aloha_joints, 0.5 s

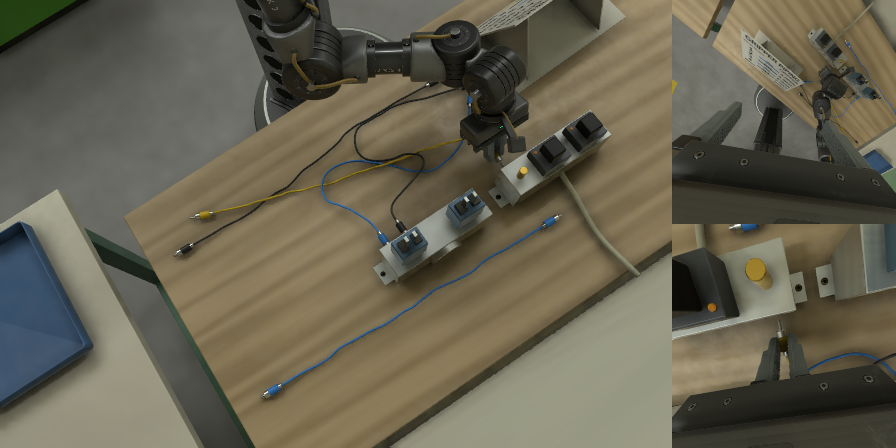R joints 14 7 -30 90 46 -91 11, 510 -228 40, 23 -12 -97, -47 -88 0, 12. L joints 147 -3 -122 93 -49 55 -169, 457 1 571, 0 0 -100, 0 -100 0, 110. Torso joints 941. Base. Camera 535 -691 1111, -19 18 -96, 87 48 -8
[2.574, -0.061, -2.131, 1.623, -0.856, 0.967, -2.956, 1.00, 0.238, 0.128, -0.523, 1.577, 0.801, -1.582, 0.195, 0.11, 0.941, 0.000, 0.000, 0.000]

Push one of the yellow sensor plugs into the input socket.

[2.573, -0.061, -2.131, 1.623, -0.856, 0.967, -2.956, 1.00, 0.243, 0.129, -0.521, 1.575, 0.801, -1.586, 0.195, 0.00, 0.941, 0.000, 0.000, 0.000]
